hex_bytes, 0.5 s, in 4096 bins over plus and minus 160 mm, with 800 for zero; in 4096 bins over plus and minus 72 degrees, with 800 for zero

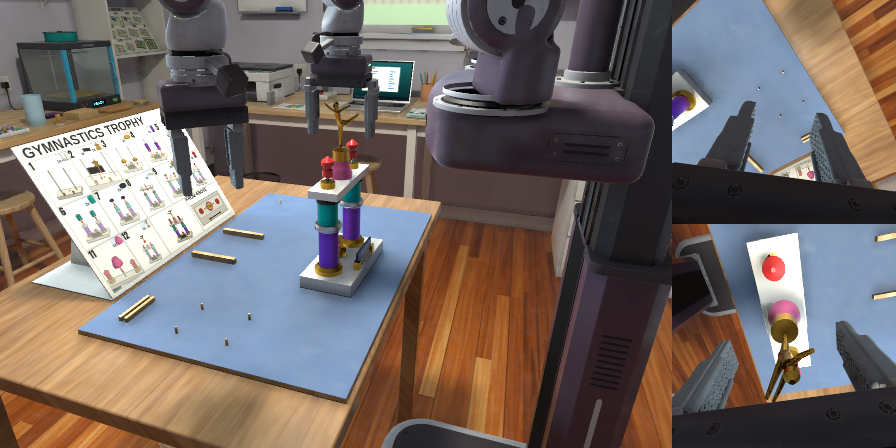R 9 187 842, 0 100 0, -94 0 34, 94. L -157 195 582, 0 100 0, -90 0 -43, 53. Base. Camera 471, 0 40 92, 100 0 0

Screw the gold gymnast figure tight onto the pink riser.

7FE7FF7F77FE7FF1C4014800800800800800800708800800800
